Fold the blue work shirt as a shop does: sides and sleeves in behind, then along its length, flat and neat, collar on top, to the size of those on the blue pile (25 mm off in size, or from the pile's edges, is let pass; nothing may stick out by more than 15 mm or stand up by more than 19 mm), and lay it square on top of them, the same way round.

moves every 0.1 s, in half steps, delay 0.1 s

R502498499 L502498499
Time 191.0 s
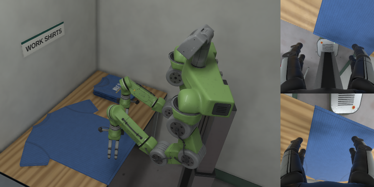C537 R500807584500600500496500400126t518426647i518574647m482574647r482426647e569766559 L490800508500600500504500600126t518574647i518426647m482426647r482574647e551765470

hold
hold
Re498518501
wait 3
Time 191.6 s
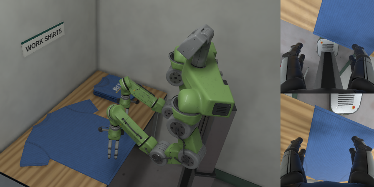C537 R500807584500600500496500400126t518426647i518574647m482574647r482426647e569767559 L490800508500600500504500600126t518574647i518426647m482426647r482574647e551765470

hold
B505497500
B513491500
B523484500
L493504506 B532478500
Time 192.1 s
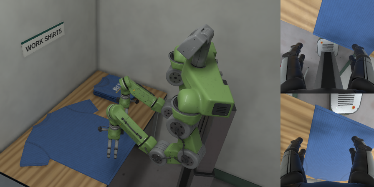C537 R497806585499600500496500400126t518426647i518574647m482574647r482426647e564767563 L488800510500600500504500600126t518574647i518426647m482426647r482574647e546765474

B539473500
R492506507 B545469500
B550465500
B552464501
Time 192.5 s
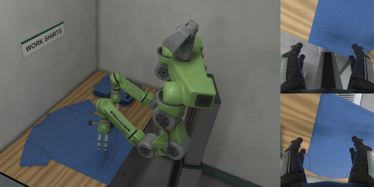C537 R478807599500600500496500400126t518426647i518574647m482574647r482426647e545767578 L469800524500600500504500600126t518574647i518426647m482426647r482574647e527765488

B553464501
B552464500
B550465500
B545468500
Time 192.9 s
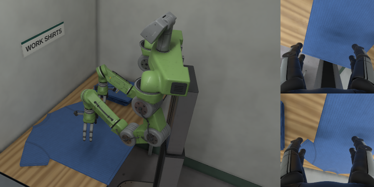C537 R456807616500600500496500400126t518426647i518574647m482574647r482426647e523767595 L446800541500600500504500600126t518574647i518426647m482426647r482574647e505765505

B539473500
B533478500
B525483500
B515489500
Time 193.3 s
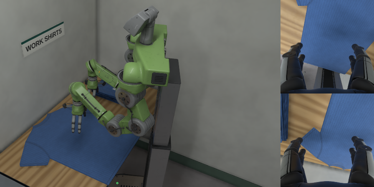C537 R439807629500600499496499400126t518426647i518574647m482574647r482426647e509767605 L430800554501600499504501600126t518574647i518426647m482426647r482574647e491765515

hold
hold
hold
hold
